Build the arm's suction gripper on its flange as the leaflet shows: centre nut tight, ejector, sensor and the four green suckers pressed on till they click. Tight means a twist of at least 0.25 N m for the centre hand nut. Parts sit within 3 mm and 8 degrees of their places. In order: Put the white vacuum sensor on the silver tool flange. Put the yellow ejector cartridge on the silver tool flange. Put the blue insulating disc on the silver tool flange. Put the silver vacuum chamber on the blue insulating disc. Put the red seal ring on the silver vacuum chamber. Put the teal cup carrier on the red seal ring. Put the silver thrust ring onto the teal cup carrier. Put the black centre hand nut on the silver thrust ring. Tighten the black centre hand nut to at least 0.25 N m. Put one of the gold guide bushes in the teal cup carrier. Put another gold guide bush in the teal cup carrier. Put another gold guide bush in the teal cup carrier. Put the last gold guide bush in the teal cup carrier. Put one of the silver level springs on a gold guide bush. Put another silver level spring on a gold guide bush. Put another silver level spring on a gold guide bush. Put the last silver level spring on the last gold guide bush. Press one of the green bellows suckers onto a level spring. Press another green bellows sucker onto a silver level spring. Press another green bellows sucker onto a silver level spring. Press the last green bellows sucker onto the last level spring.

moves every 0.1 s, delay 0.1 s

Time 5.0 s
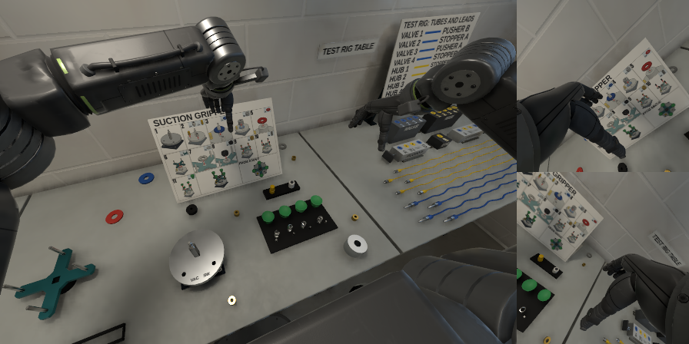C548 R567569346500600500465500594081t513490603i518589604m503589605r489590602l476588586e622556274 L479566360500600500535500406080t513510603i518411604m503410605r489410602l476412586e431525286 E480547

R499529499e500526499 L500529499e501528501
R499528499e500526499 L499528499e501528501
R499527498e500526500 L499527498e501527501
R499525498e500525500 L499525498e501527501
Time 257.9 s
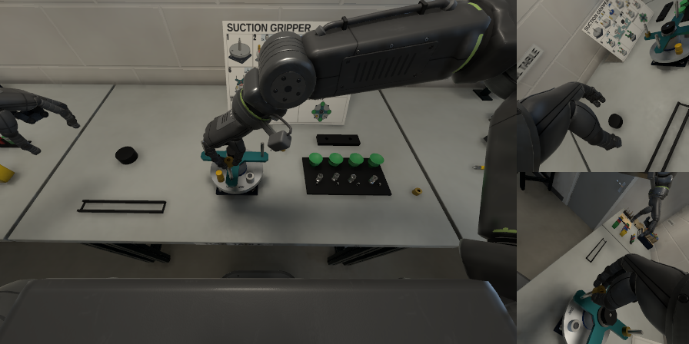C558 R485576307500600500400500500010t513525605i521546606m506550606r492535549l482535544e582522305 L401566315500600500458500409064t512499605i520422605m505422605r491466556l482467550e372554230 E500557

hold
hold
hold
hold
R502500499
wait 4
R500500498
R499500497
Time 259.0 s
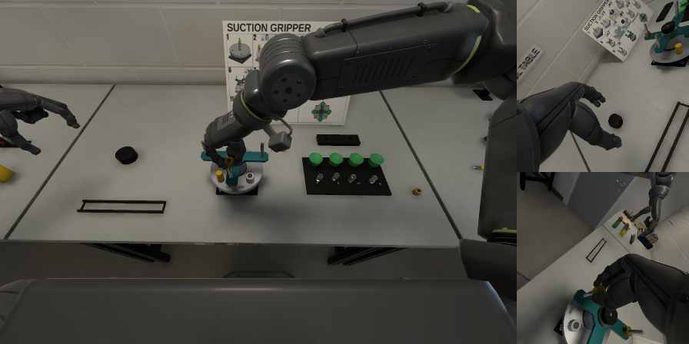C558 R485576307500600500400500500010t513525605i521546606m506550606r492535549l482535544e582522305 L401566315500600500458500409064t512499605i520422605m505422605r491466556l482467550e372554230 E500557

R499502497
R499504498
R500506499
R501507499
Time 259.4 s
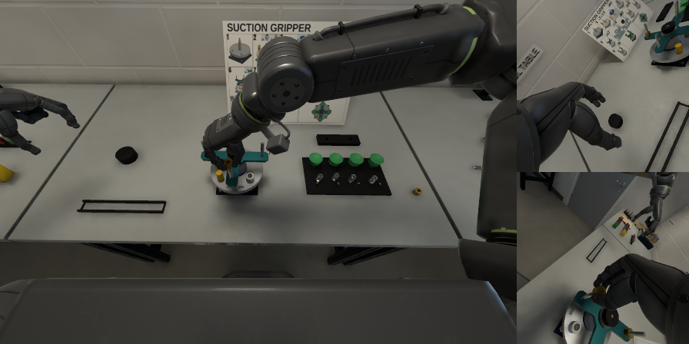C558 R485578306500600500400500499010t513525605i521546606m506550606r492535549l482535544e581522305 L401566315500600500458500409064t512499605i520422605m505422605r491466556l482467550e372554230 E500557

R501507499
R501507499
R501507499
R501507499
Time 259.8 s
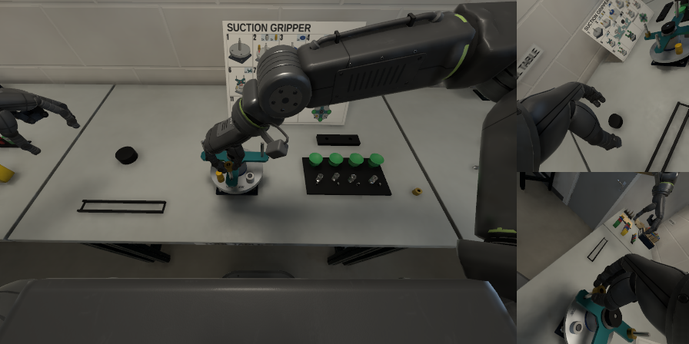C558 R485580306500600500400500500010t513525605i521546606m506550606r492535549l482535544e581523306 L401566315500600500458500409064t512499605i520422605m505422605r491466556l482467550e372554230 E500557

R501507499
R501507499
R501507499
R501507499
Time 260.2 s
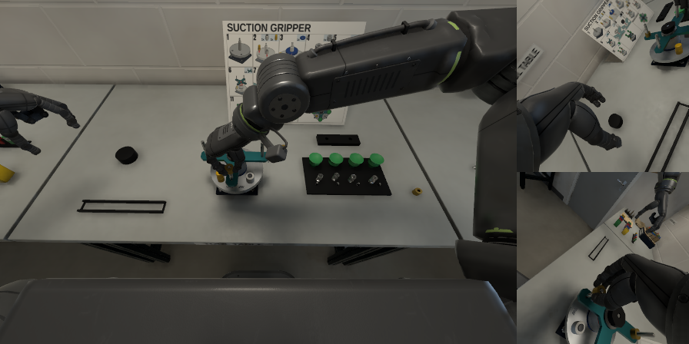C558 R485583306500600500400500500010t513525605i521546606m506550606r492535549l482535544e581524306 L401566315500600500458500409064t512499605i520422605m505422605r491466556l482467550e372554230 E500557

R501507499
R501507499
R501507499
R501507499
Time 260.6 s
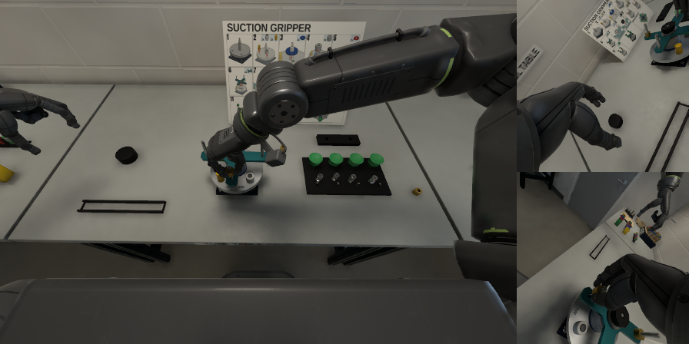C558 R485585306500600500400500500010t513525605i521546606m506550606r492535549l482535544e581526307 L401566315500600500458500409064t512499605i520422605m505422605r491466556l482467550e372554230 E500557

R501507499
R501507499
R501507499e498500501
R501507499
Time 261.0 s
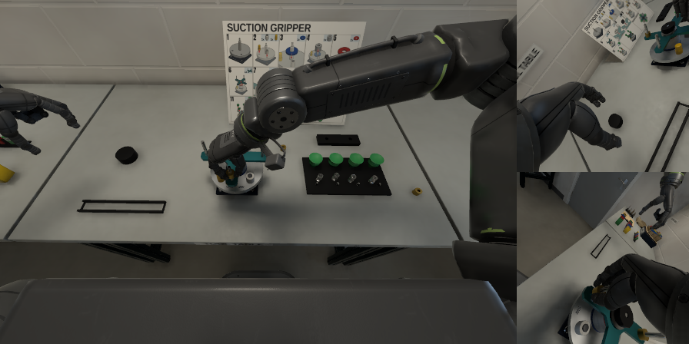C558 R485587306500600500400500500010t513525605i521546606m506550606r492535549l482535544e580527307 L401566315500600500458500409064t512499605i520422605m505422605r491466556l482467550e372554230 E500557

R501507499
R501506499
R501506499
R501505499
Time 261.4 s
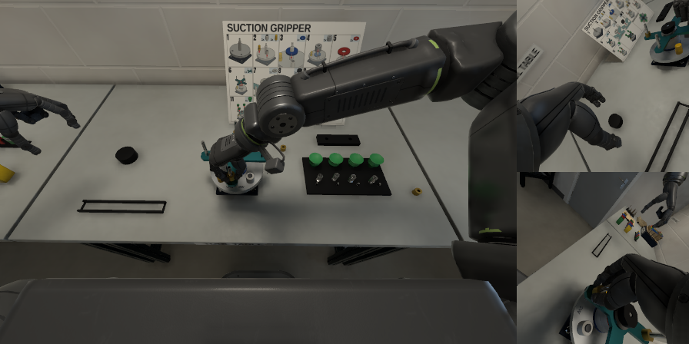C558 R485590306500600500400500500010t513525605i521546606m506550606r492535549l482535544e580527307 L401566315500600500458500409064t512499605i520422605m505422605r491466556l482467550e372554230 E500557

R501505499
R501504499
R501503499
hold
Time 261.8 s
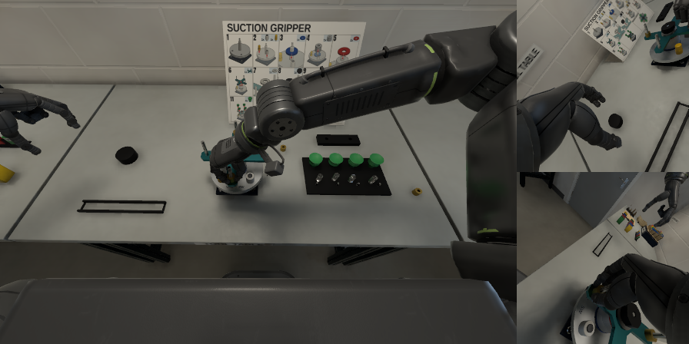C558 R484591306500600500400500500010t513525605i521546606m505550605r492535549l482535544e580528308 L401566315500600500458500409064t512499605i520422605m505422605r491466556l482467550e372554230 E500557

R501499499
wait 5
Rt500505499i499498499m500498499
R502500499t500499500i500499500m500499500
Ri500501500m500501500
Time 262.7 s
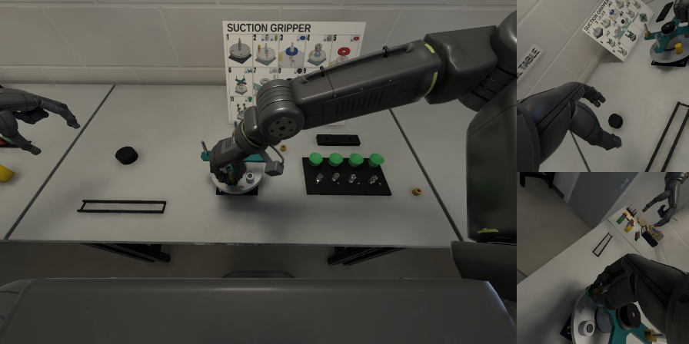C558 R485591306500600500400500500012t513524605i521546606m506550605r492535549l482535544e580528307 L401566315500600500458500409064t512499605i520422605m505422605r491466556l482467550e372554230 E500557

Rt500499500i500502500m500502500
R501500499t500498500i500503500m500502500
Rt500497500i500503500m500503500
Rt500492500i501514500m500510500r500500502l500499502
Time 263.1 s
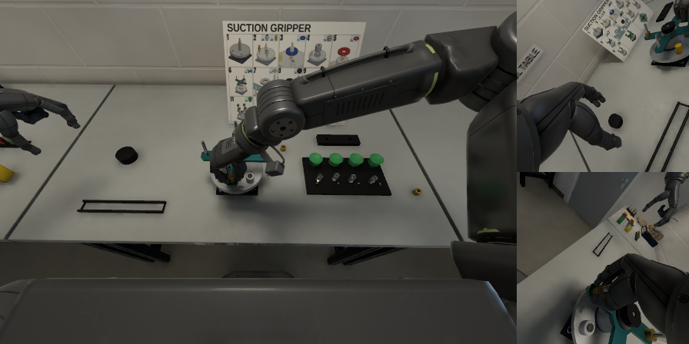C558 R485591306500600500400500500016t513522605i521549606m506552606r492535549l482535544e580528307 L401566315500600500458500409064t512499605i520422605m505422605r491466556l482467550e372554230 E500557

Ri501517499m500511500r500500503l500499503
Rt500496500i499517499m500508500r500500503
Ri499505500m500503500r500500503l500500502
Ri499499501
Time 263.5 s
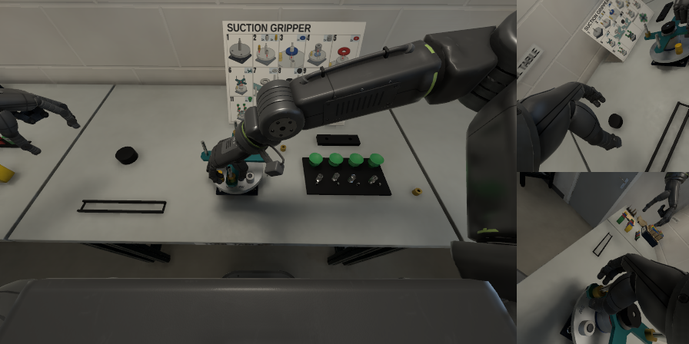C558 R485591306500600500400500500036t513516605i520566605m506563606r492535552l482534547e580528307 L401566315500600500458500409064t512499605i520422605m505422605r491466556l482467550e372554230 E500557

Rl500500501
R501493499i500497500r500500502l500500501
R501481499l500500501
R502465499
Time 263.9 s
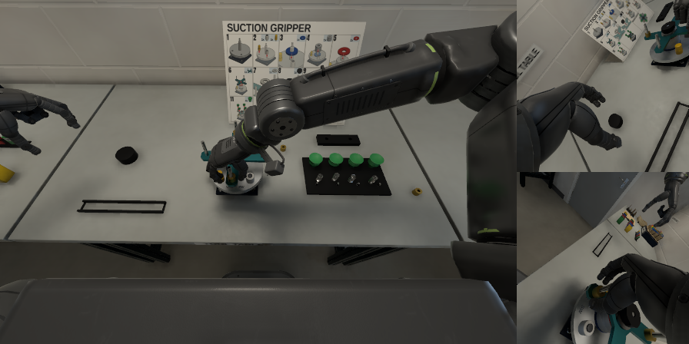C558 R485589306500600500400500500034t513516605i520562606m506563606r492535554l481534548e580527307 L401566315500600500458500409064t512499605i520422605m505422605r491466556l482467550e372554230 E500557

R503448500500501500500r500499501l501499502
R510446510500502500500
R523454525500504500500l501500501e522491487
R535471540500505500500e528502487
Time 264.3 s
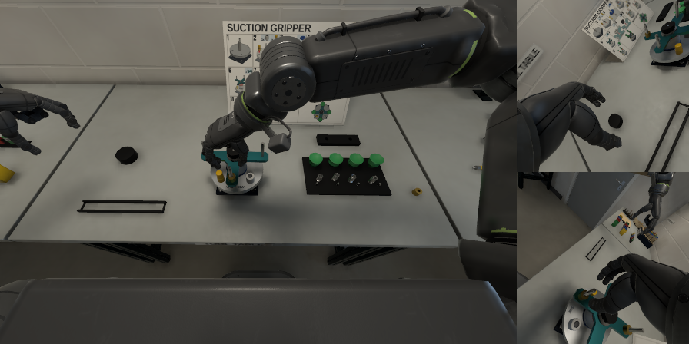C558 R487574310500600500400500502034t513516605i520562605m506563606r492534555l482533550e584522304 L401566315500600500458500409064t512499605i520422605m505422605r491466556l482467550e373554230 E500557

R543487550500506500500e530511488
R545503552500507500500e528520491
R544517552500507500500e524523493
R541531548500508500500e520525495
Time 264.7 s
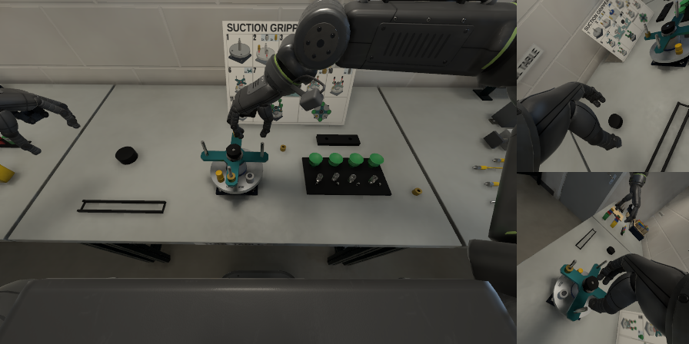C558 R500572326500600500400500509034t513516605i520562605m506563606r492534555l482533550e593527300 L401566315500600500458500409064t512499605i520422605m505422605r491466556l482467550e372554230 E500557

R538543543500508500500e515527497
R534551539501508500500e511528499
R532556536501508500500
R530558534501507499500
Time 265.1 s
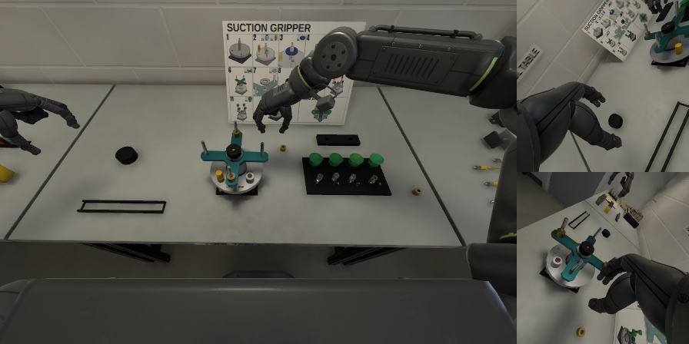C558 R511587340499600499402499517034t513516605i520562605m506563606r492534555l482533550e598536300 L401566315500600500458500409064t512499605i520422605m505422605r491466556l482467550e372554230 E500557

R529559533501507499500
R525556528501506500500
R519549521501505500500e499525502
R513538513e498516502
